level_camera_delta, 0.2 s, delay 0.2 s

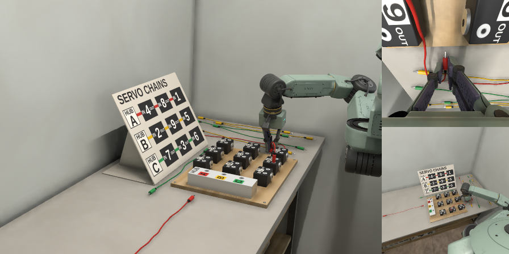R 316 574 1604, 11 97 23, -89 -1 45, 10. Base. Camera 604, 1 30 95, 100 -3 0

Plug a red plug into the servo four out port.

R502503497500495499498 B500500500
